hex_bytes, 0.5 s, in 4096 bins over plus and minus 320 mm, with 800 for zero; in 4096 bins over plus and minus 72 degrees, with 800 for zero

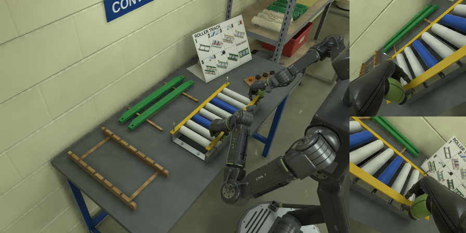R 420 1049 1202, 0 100 0, -77 0 64, 5, tips 16 33 124, 16 61 125, 7 45 62, -10 43 56, -22 42 51. L 204 1047 941, 0 100 0, 77 0 -64, 6, tips 16 -31 124, 16 -59 125, 7 -45 63, -10 -43 56, -22 -42 51. Base. Camera 1156, 0 70 72, 100 0 0

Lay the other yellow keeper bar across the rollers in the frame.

7FE7FC8D2800800800FFF8008008008008008008008008008008008008008008008018048D6800800800FFF800800800800800800800800800800800800800800800800800800
